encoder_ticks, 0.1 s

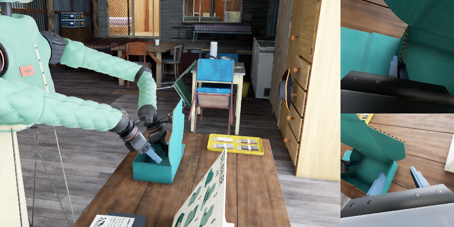R joints 97 52 -119 124 -139 38 -116, 716 -130 144, 53 41 -74, 57 -82 -5, 68. L joints 62 47 -89 119 36 -77 81, 698 158 20, 47 2 -88, 5 -100 0, 3. Torso joints 723. Base. Camera 1018 -1161 646, -22 93 -30, 97 23 1
3147,2634,694,3457,462,2483,730,68,2755,2587,1038,3401,2455,1177,2975,3,723,0,0,2048

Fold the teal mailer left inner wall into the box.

3184,2657,652,3438,508,2363,605,74,2746,2585,1031,3398,2425,1183,2984,0,722,0,0,2048
